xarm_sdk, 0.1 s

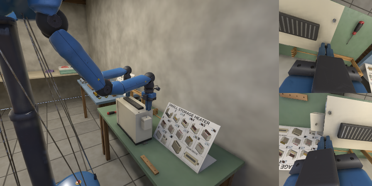R 592 -169 267, 0 0 -100, -31 95 0, 7. L 589 158 267, 0 0 -100, -11 99 0, 8. Base. Camera 52 -956 708, 48 81 -32, 86 -51 0
right.set_servo_cartesian([591.6, -168.5, 267.2, -180.0, -0.1, -161.7])
right.set_gripper_position(67)
left.set_servo_cartesian([589.5, 157.7, 267.0, 180.0, 0.1, -173.6])
left.set_gripper_position(68)
base.move(0.0, 0.0, 0.0)

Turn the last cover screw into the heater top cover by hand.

right.set_servo_cartesian([592.0, -168.6, 267.8, -180.0, -0.2, -162.7])
right.set_gripper_position(193)
left.set_servo_cartesian([589.0, 157.0, 267.7, 180.1, 0.2, -174.6])
left.set_gripper_position(204)
base.move(0.0, 0.1, 0.0)
